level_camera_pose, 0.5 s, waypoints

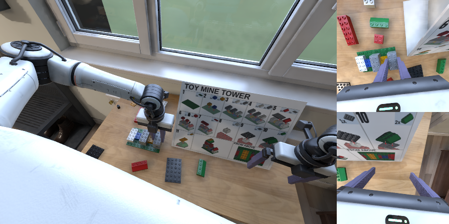R 375 524 129, 0 100 0, 93 0 -38, 128. L -45 541 277, 0 100 0, 97 0 -25, 31. Base. Head 22 52. Camera 591, 0 79 62, 100 0 0
R594631282500600500593500462128 L489635319500600500597500475031 B500500500 E500500

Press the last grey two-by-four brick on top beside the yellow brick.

L488635319501600500597499475019
